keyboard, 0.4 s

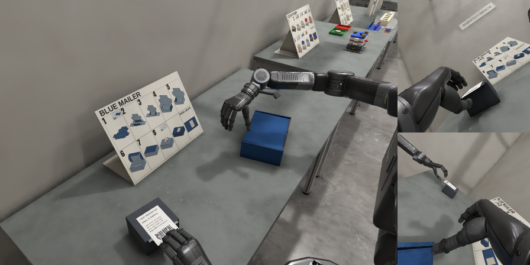R 129 620 870, -29 91 -29, -66 -41 -63, 63, tips 54 -22 114, 22 57 126, 2 55 129, -13 55 123, -30 50 110. L -54 681 418, -57 50 65, 33 86 -38, 34, tips 15 -22 124, 21 -70 125, 4 -71 125, -12 -71 122, -27 -73 109. Base. Camera 1550, 0 60 80, 100 -1 0

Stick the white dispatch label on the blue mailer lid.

R> x1 L> a7 f4 w7 e1 x1
